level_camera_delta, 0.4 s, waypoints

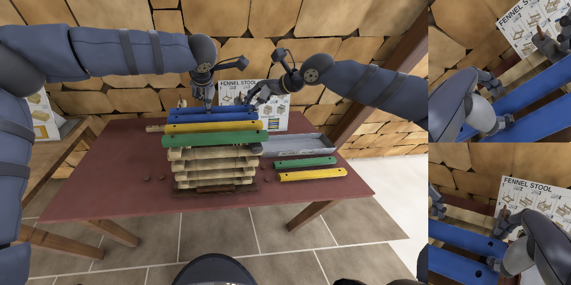R 132 282 475, -53 85 -4, -8 0 100, 41, tips 16 19 124, 23 75 125, 6 75 125, -10 40 66, -21 39 60. L -23 279 462, 0 100 0, 8 0 -100, 41, tips 15 -19 124, 24 -75 125, 6 -75 125, -10 -40 66, -22 -39 59. Base. Head -1 45. Camera 568, 0 71 71, 100 0 0

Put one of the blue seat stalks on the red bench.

R500506499500500500474t499506500i500486499m500487500r500500500l500500500 L500507499500500500474t500493500i500512499m500512500r500500500l500500500 B500500500
